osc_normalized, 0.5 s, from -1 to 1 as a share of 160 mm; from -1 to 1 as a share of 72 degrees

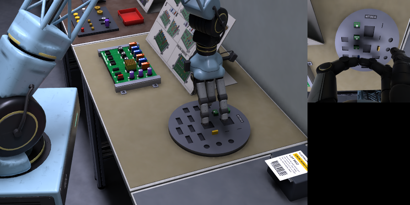R 532 375 92, 1 -2 -100, 25 -97 3, 0, tips 0 -13 158, 30 98 175, 0 9 160, -30 95 177. Camera 346 -684 919, 2 79 -62, 100 -3 0

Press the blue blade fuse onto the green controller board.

[-0.549, 0.503, 0.016, 0.014, 0.007, 0.012, 1.00, 0.000, 0.000, 0.000, 0.000, 0.000, 0.000, 0.000, 0.000, 0.000, 0.000, 0.000, 0.000]
